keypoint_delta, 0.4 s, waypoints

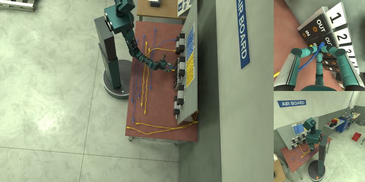R 404 2009 891, 87 49 -4, 21 -44 -87, 14, tips 0 -16 152, 13 7 152, -14 8 152. Base. Camera 2122, 3 95 30, 100 -3 0

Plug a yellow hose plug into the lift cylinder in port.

R466465507497505498498502490t500499501i502501501m499500501 B500500500
